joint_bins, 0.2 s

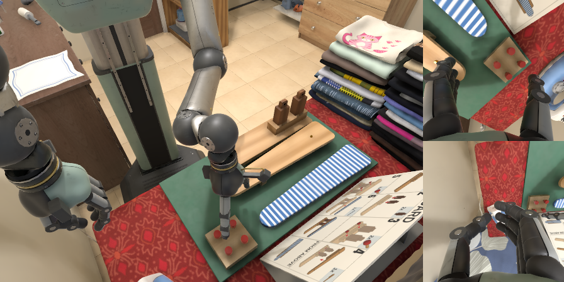R joints 112 25 -123 90 -66 20 54, 585 -172 294, 0 0 -100, -16 99 1, 6, tips 0 -13 145, 23 11 146, 0 11 146, -23 11 146. L joints 27 0 -34 80 64 -99 110, 603 113 123, 20 2 -98, 76 -63 14, 126, tips 0 76 145, 23 -74 146, 0 -74 146, -23 -74 146. Torso joints 825. Camera 868 -22 730, -61 22 -76, 41 91 -6

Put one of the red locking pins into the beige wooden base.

128 128 128 128 128 128 128 12 128 128 128 128 128 128 128 128 128 128 128 128 142 118 138 99 121 120 130 255 128 128 128 128 128 128 128 128 128 128 128 128 128
